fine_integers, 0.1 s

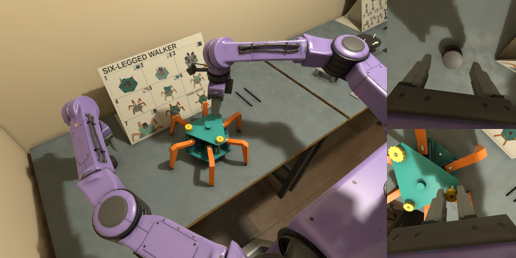R 552 -20 162, -1 0 -100, 70 -72 -1, 23. L 658 369 66, 0 -1 -100, 30 -95 0, 74. Base. Camera 100 361 745, 54 -34 -77, -55 -83 -2
55167,-2048,16238,-29077,-11832,126,2316,65830,36877,6649,30990,4802,-89,7392,0,0,0

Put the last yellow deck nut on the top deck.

55260,-2207,15347,-29129,-11753,8,1227,65790,36768,6732,31003,4785,-81,7392,-6,-1,-2
